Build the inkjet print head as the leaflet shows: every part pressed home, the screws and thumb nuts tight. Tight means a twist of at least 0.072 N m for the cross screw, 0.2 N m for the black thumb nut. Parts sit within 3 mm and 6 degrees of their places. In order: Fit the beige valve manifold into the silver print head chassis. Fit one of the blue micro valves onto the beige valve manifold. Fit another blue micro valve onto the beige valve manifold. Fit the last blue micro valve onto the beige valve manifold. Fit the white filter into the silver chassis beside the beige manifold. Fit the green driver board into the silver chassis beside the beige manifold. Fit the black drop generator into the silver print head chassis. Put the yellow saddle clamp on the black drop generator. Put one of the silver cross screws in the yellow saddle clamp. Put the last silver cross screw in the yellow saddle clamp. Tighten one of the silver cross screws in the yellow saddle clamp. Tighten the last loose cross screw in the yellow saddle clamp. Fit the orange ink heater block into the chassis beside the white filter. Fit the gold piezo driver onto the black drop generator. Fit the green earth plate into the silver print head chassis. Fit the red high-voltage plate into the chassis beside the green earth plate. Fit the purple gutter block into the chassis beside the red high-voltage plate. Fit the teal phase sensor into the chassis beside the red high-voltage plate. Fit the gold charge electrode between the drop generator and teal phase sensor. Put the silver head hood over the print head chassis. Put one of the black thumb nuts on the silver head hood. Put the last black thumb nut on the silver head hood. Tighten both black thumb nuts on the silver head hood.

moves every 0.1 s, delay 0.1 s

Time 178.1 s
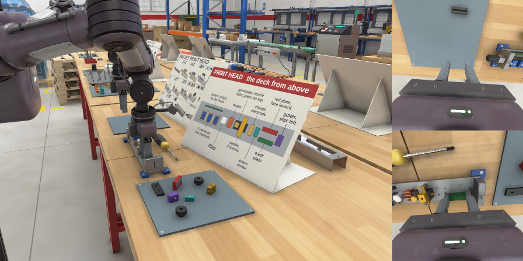C521 R464607466500600500538500407039e465506399 L429593555501600500537500407035e367497587

hold
hold
R498501500501500500514
R498501500500500500506
hold
hold
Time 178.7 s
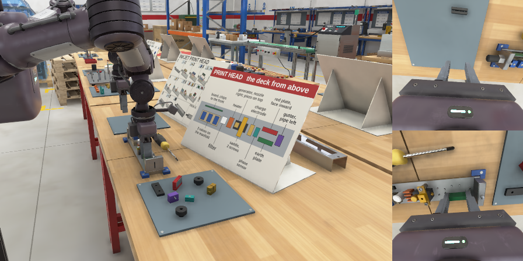C521 R464607466500600500538500407039e465506399 L429593555501600500537500407035e367497587

hold
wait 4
R500499499
hold
hold
hold
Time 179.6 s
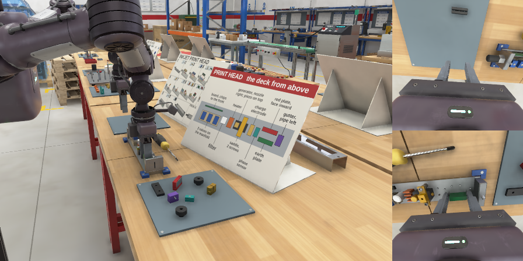C521 R464607466500600500538500407045e465506399 L429593555501600500537500407035e367497587

R499493499
R498486499
R498480499 L499499499
R500476498501501500500
R503476494500504500500
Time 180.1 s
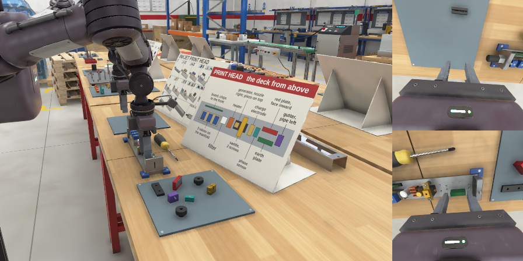C521 R464600466500600500537500407045e464503397 L429593555501600500537500407035e367497587

R508478488500509500507
R517484477500516500500e492495478
R525491466500522500500e489498471
R530499459500524500500
R531505457500524500500
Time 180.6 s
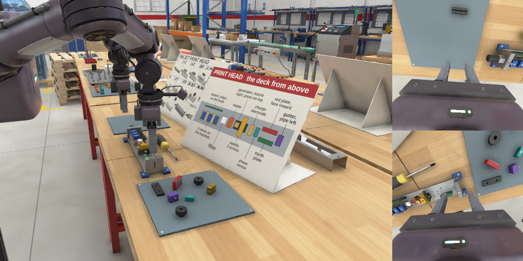C521 R473592454500600500511500401052e459500386 L429593555501600500537500407035e367497587

R530510459499523500500
R527513463499522500500
R521514472500518500500
R514513481500514499500
R508510489499509499500
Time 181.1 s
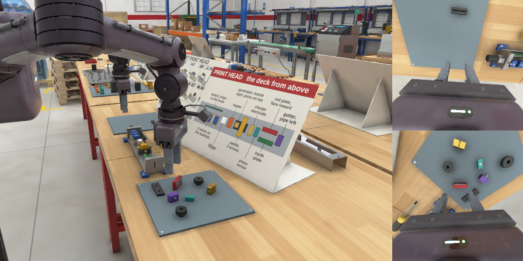C521 R487599435500600500471500404052e454507373 L429593555501600500537500407035e367497587

R503507495499505500500
R500505498
R500503499
R499501500
R499500501
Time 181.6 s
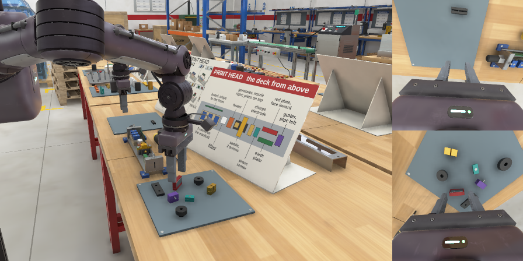C521 R489602433500600500465499406052e454509372 L429593555501600500537500407035e367497587

hold
hold
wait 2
R498503500
R498506500
R499508500
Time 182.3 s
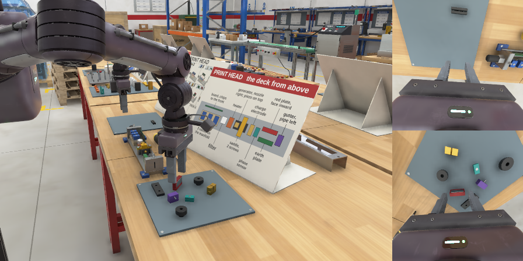C521 R489603433500600500465500406052e454509373 L429593555501600500537500407035e367497587

R499507500e503499505
R499507500
R499506501
R499506500
R499503500
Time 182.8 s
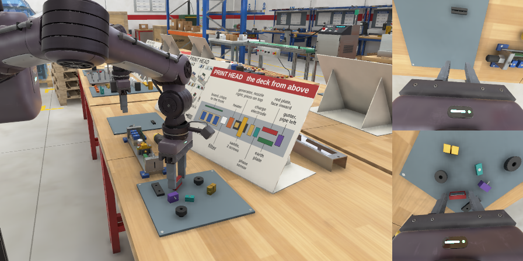C521 R489607433500600499465499406052e455510374 L429593555501600500537500407035e367497587

R499501499
R499500499
hold
R499499500500500499460
R499499500500500499460
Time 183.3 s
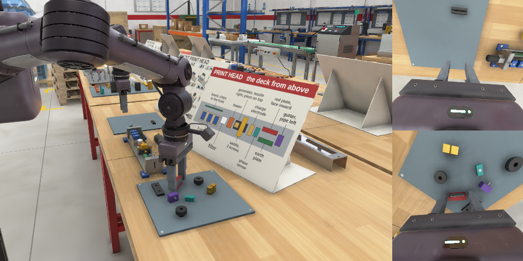C521 R489608433500600499465499406052e456510374 L429593555501600500537500407035e367497587

R499499500500500500460
hold
R499500500500500500460
R499500499500500500490
R499500499500500500490
R499500499500500500490
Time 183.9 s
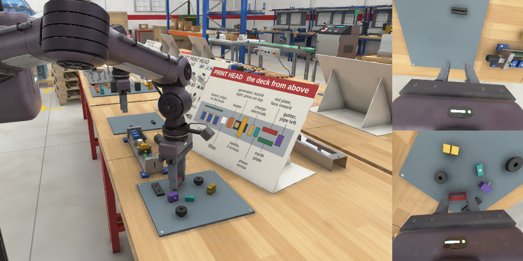C521 R489608433500600500465500406039e455510374 L429593555501600500537500407035e367497587

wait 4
R499493500500501500500
R498486501500504500500
R496482506500514500500
R493481511500526500500
R489480516500536500500
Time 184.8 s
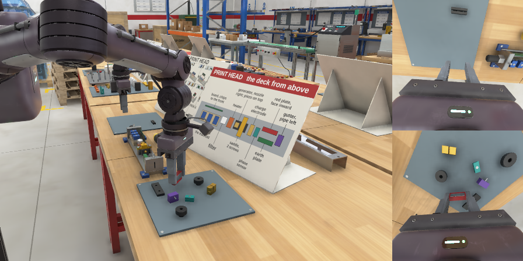C521 R489603434500600500456500410039e455509373 L429593555500600500537500407035e367497587

R487480520500542500500e505488513
R486481523500544500500e506483517
R485482524500545500500e505482517
R484485525500545500500e505484518
R483488525500545501500e506486521
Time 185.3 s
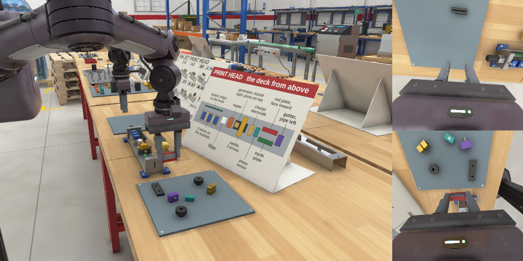C521 R482593445500600500406500467039e457503379 L429593555501600500537500407035e367497587

R484491525500546501500e506489522
R485495524500546500500e507495521
R485500524500546500500e507496522
R486506523500546500500e507496523
R487513521501544500500e508504521
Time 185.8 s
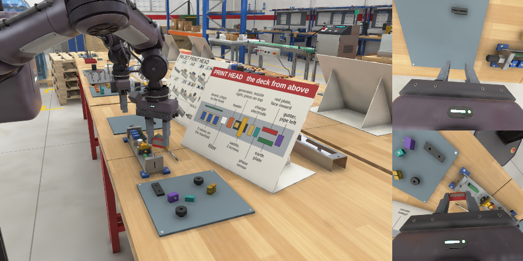C521 R474590459499600499413500550039e460497391 L429593555501600500537500407035e367497587

R488519517501540500500e509513518
R491522511500530500500
R495521506500519500500
R498516502501509500500
R499511500
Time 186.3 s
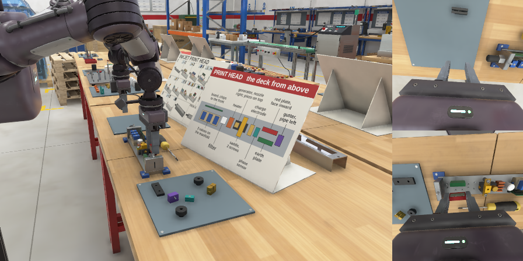C521 R469600467499600500460500592039e464503399 L429593555501600500537500407035e367497587

R500506499
R500503499
Re501504502
hold
hold
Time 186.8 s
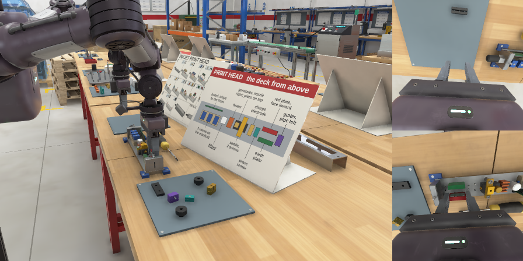C521 R469604468499600500462499593039e465505400 L429593555501600500537500407035e367497587

hold
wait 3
R499501499
R500503499
R500504499
R499503499
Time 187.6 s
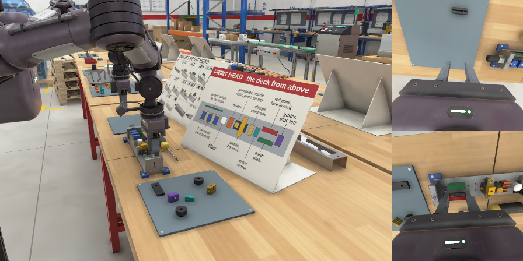C521 R469605468499600500462499592039e465506400 L429593555501600500537500407035e367497587

R499503500
R499503500
R499503499
R499504499
R499504499
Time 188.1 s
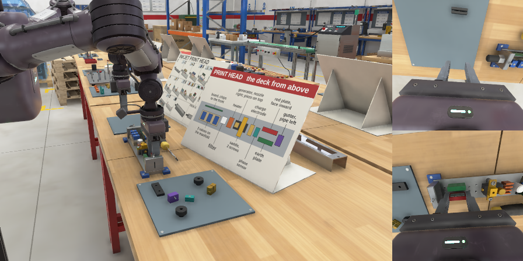C521 R469606468499600500462499592039e465507400 L429593555501600500537500407035e367497587

R499504499500501500500
R499502499
R499501499
R499500499
hold
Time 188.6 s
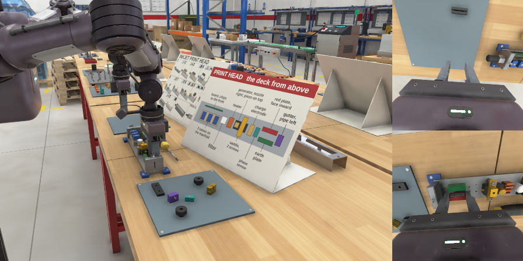C521 R469607468499600500462500593039e465507400 L429593555501600500537500407035e367497587

hold
R499500499500500500515
R499500499500500500506
hold
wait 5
R499492499
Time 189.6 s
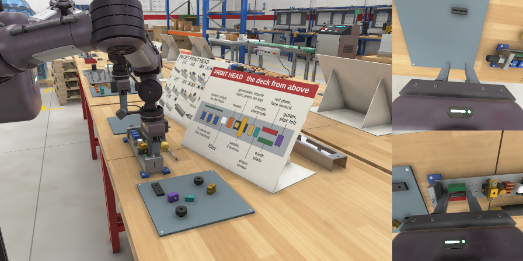C521 R469607468499600500462500593045e465507400 L429593555501600500537500407035e367497587

R499485499
R499479499
R500476498500499500486
R502476493500491500500
R504479485500482500500
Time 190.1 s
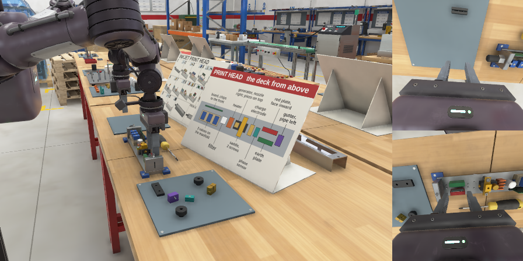C521 R469598467499600500462500592045e464504398 L429593555501600500537500407035e367497587

R508484474500472500500e491490478
R512489464500465500500e488491472
R514494459500463500500
R514498457500462500500
R513502457499463500500
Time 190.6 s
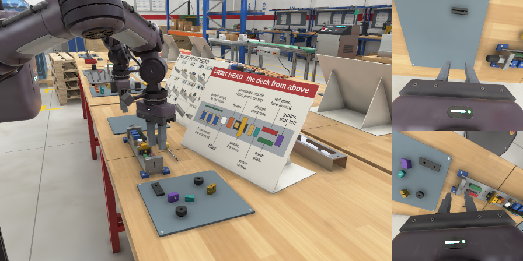C521 R475591452499600500420499560031e458499384 L429593555501600500537500407035e367497587

R513504458499463500500
R513506458500463499500e484505475
R513508459500463499500
R513511461500463499500
R511514464499465500500
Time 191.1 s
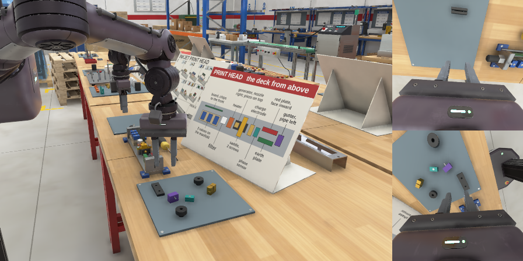C521 R483594430500600500400500494031e449503367 L429593555501600500537500407035e367497587

R508514473499471500500
R505513483500478499500
R503511490500487499500
R501508495500494500500e502506500
R499505498500498500500
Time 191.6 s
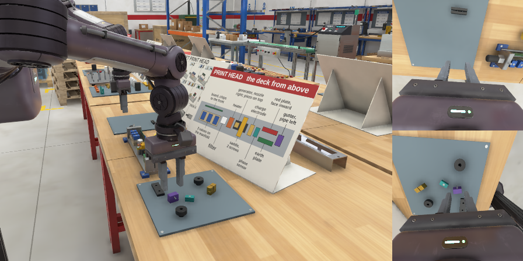C521 R488601417500600500414500448031e445508361 L429593555501600500537500407035e367497587

R499502500
R499501501
hold
hold
hold
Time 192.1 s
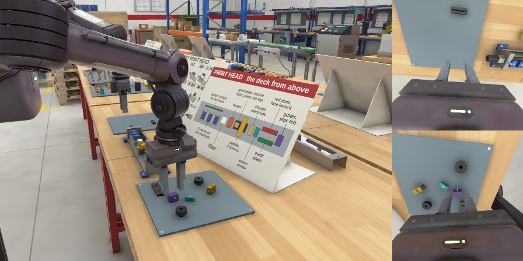C521 R488603416500600500415500447031e445509361 L429593555501600500537500407035e367497587

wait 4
R498499501
hold
hold
hold
R499503500
R499506500
R499506500
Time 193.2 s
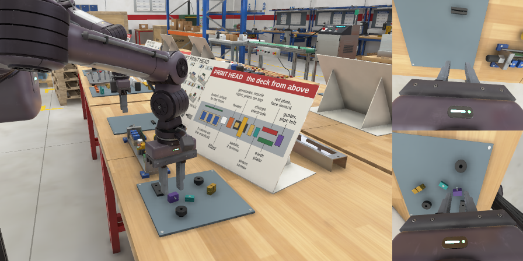C521 R488604417500600500415500447031e445509361 L429593555501600500537500407035e367497587

R499504500
R499503500e503507502
R499503500
hold
hold
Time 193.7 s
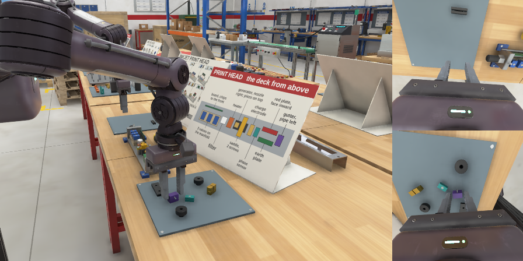C521 R487607417500600500415500447031e446512361 L429593555501600500537500407035e367497587

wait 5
R498499500500499500469
hold
hold
hold
hold
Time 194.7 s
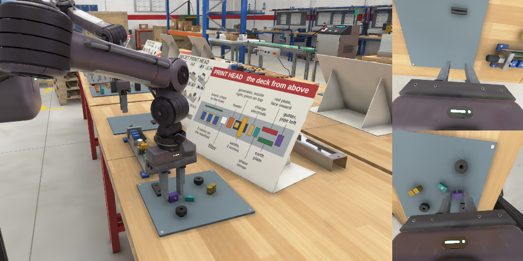C521 R487607417500600500416500446024e446512361 L429593555501600500537500407035e367497587

hold
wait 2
R499493501
R499485503500496500500
R496482507500484500500
R494482512500471500500
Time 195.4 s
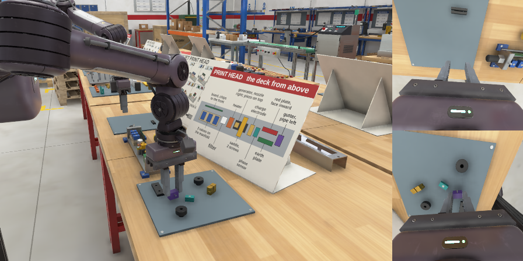C521 R488604417500600500417500444023e445511361 L429593555500600500537500407035e367497587

R492483517499460500500
R490484521499454500500
R489485524500453500500e508485513
R488486526501453500500e509484517
R487487527500453500500e510485518
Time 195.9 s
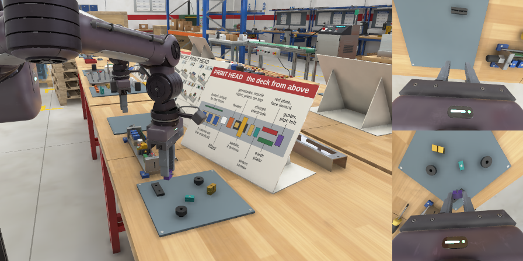C521 R484595427500600499477499403023e448506366 L429593555500600500537500407035e367497587

R487489527500453500500e511487521
R488491527500452500500e510487521
R488492527501452500500e509487521
R487494527500452501500e509486522
R487496527500452500500
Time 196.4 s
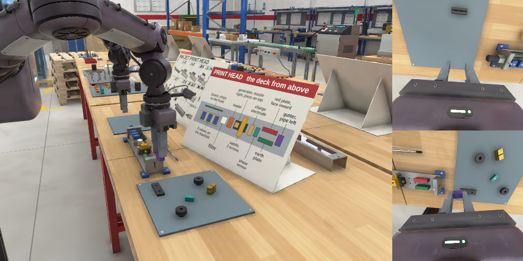C521 R477590442501600500563499422023e453498376 L429593555501600500537500407035e367497587

R488498526500452500500
R488500525500452500500
R489504522500453501500e507492524
R490507518500456501500e506494522
R493511513501466500500e505498517
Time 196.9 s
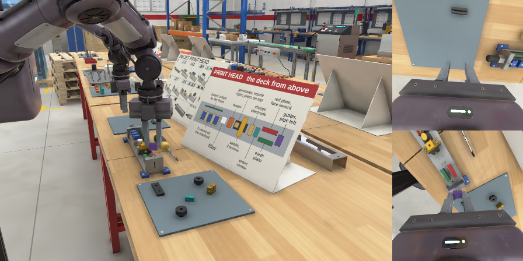C521 R471590456500600499600500502023e457492389 L429593555501600500537500407035e367497587

R495515508501478500500
R497514503500490500500
R499510499
R500506498
R500503499501500500500
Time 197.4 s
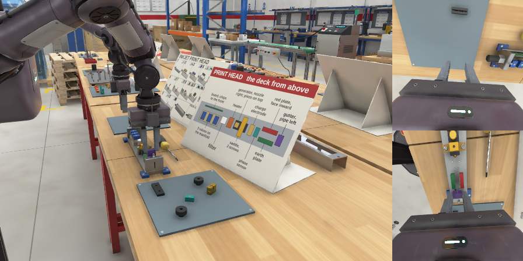C521 R469596460500600499593500538023e459493395 L429593555501600500537500407035e367497587

R499501499
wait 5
R500499499
hold
hold
R499500499
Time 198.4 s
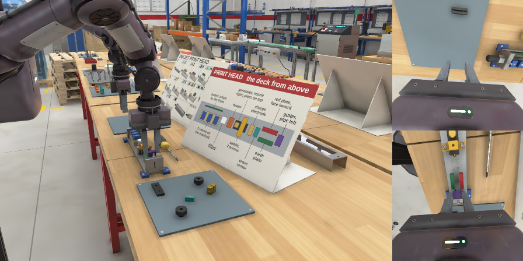C521 R469597460500600500593500538023e460494394 L429593555501600500537500407035e367497587

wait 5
R500500499
R500501499e503507501
R500503499e504510500
R500504499e503508501
R500504498e502506501
R500502497e502506500
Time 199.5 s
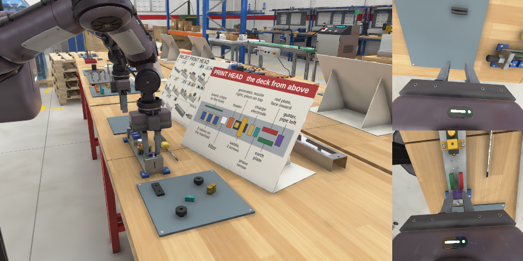C521 R469599460500600500593500538023e461497394 L429593555501600500537500407035e367497587

R500502497e501502501
R500503498e501501503
R500505499e502503504
R499506499e503505505
R499505499
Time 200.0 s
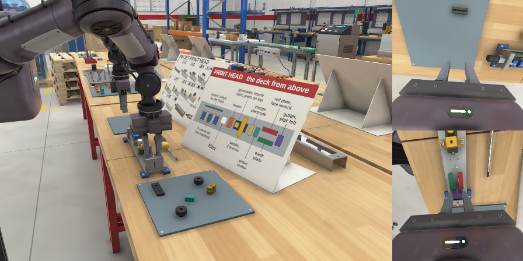C521 R470601460500600500593500538023e461498393 L429593555501600500537500407035e367497587

R500504499
R499504499
R499504499
R499504499
R499504499
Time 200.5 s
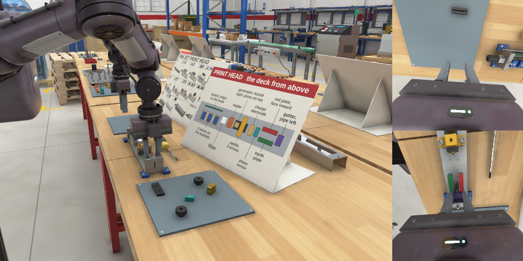C521 R470604460500600500593500538023e462500394 L429593555501600500537500407035e367497587

R499505499
R499506499
R499507499
R499508499500500500500
R500505499
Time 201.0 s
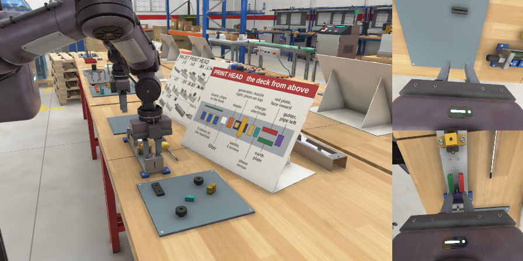C521 R470605459500600500593500538023e462500395 L429593555501600500537500407035e368497587

R500501499
hold
hold
R499501500500500500517
hold
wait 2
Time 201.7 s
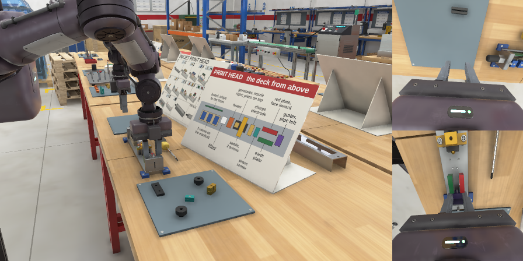C521 R469605459500600500593500538023e462500395 L429593555501600500537500407035e367497587

R499500499
hold
hold
L499499499
hold
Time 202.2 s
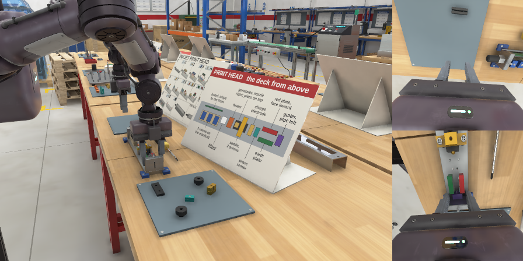C521 R469605460500600500593500538040e462501395 L429593555501600500537500407035e367497587

hold
R500494500
R500488499
R499483499
R498481500500500500467
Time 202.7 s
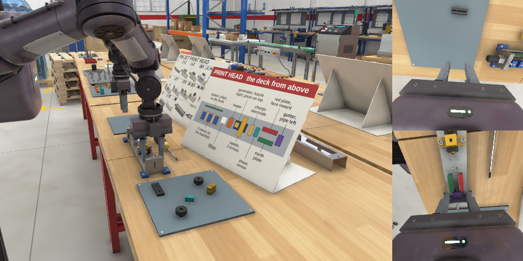C521 R470602459500600500593500538040e462500394 L429593555501600500537500407035e367497587

R499486508
R499494517
R499503519
R499508515501500500500
R499508508
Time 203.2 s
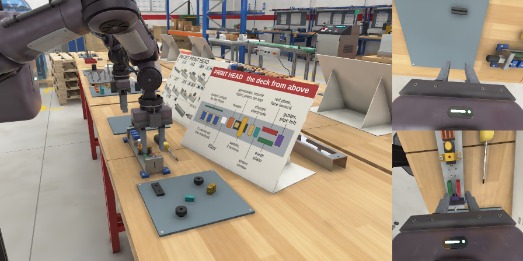C521 R470599466500600499593500538036e462497399 L429593555501600500537500407035e367497587

R498506502
hold
R499501499
R499500499500500500495
hold
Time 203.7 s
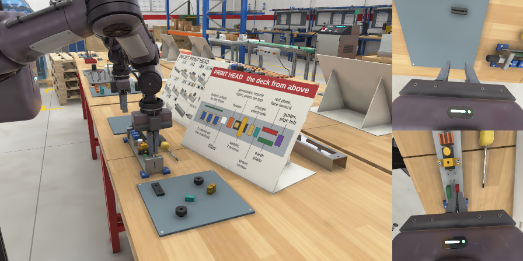C521 R469601468500600500593500537000e463499401 L429593555501600500537500407035e367497587

hold
R499503499
R499506500
R499506500
R500505499
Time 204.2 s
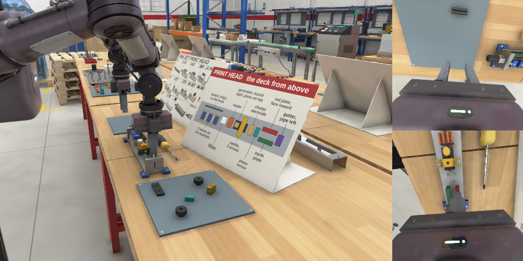C521 R469603468500600500593500538000e464500401 L429593555501600500537500407035e367497587

hold
R500506499
R500503499
R500501499
R500498499
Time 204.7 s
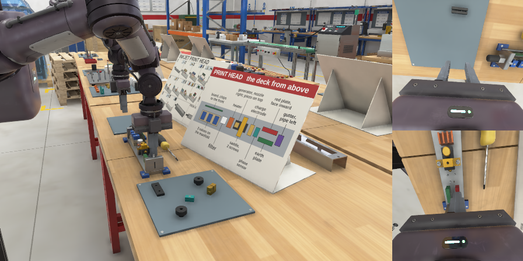C521 R469603468500600500593500538000e464500402 L429593555501600500537500407035e368497587

R498496498
R488496494e498496496
R480497491e497495494
R484500494
R494503498
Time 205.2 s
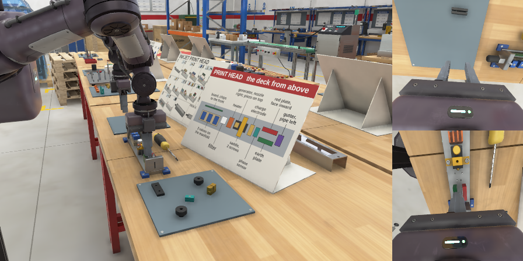C521 R464602466500600500593500538000e463498399 L429593555501600500537500407035e367497587

R500506500
R501506500
R500505499
hold
R500503499
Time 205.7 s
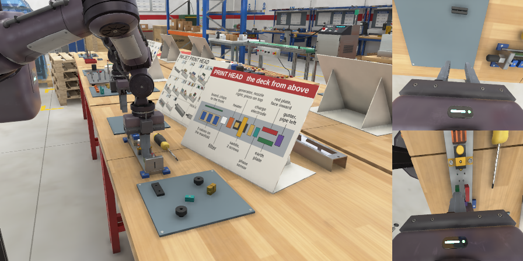C521 R464603466500600500593500537000e463499400 L429593555501600500537500407035e367497587

R500500499
R500498500
R500496500
hold
R498497499
